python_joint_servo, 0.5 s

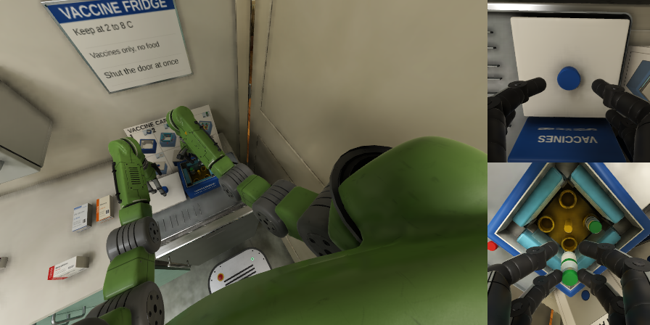R joints -18 36 14 61 124 143 97, 605 -27 1013, 0 0 -100, 71 70 0, 20, tips 18 -18 146, 18 18 147, -18 16 150, -18 -14 150. L joints -2 13 46 43 134 128 -44, 590 182 968, 0 0 -100, 100 -1 0, 47, tips 18 31 147, 18 -32 147, -18 -69 147, -18 51 147. Torso joints 825. Base. Camera 99 -30 1660, 50 -25 -83, -44 -90 0
right.servo_j([-0.315, 0.630, 0.236, 1.058, 2.162, 2.493, 1.699])
right.gripper.move(0.020)
right.move_thumb(0.018, -0.018, 0.146)
right.move_index(0.018, 0.018, 0.147)
right.move_middle(-0.018, 0.016, 0.150)
right.move_ring(-0.018, -0.014, 0.150)
left.servo_j([-0.031, 0.234, 0.801, 0.747, 2.347, 2.231, -0.773])
left.gripper.move(0.047)
left.move_thumb(0.018, 0.031, 0.147)
left.move_index(0.018, -0.032, 0.147)
left.move_middle(-0.018, -0.069, 0.147)
left.move_ring(-0.018, 0.051, 0.147)
torso.move(0.825)
base.move(0.000, 0.000, 0.000)

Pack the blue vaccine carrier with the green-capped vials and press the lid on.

right.servo_j([-0.317, 0.644, 0.101, 1.046, 2.343, 2.233, 1.882])
right.move_middle(-0.018, 0.003, 0.146)
right.move_ring(-0.018, -0.001, 0.145)
left.servo_j([-0.031, 0.233, 0.801, 0.747, 2.347, 2.231, -0.773])
left.gripper.move(0.046)
left.move_middle(-0.018, -0.068, 0.147)
left.move_ring(-0.018, 0.052, 0.147)
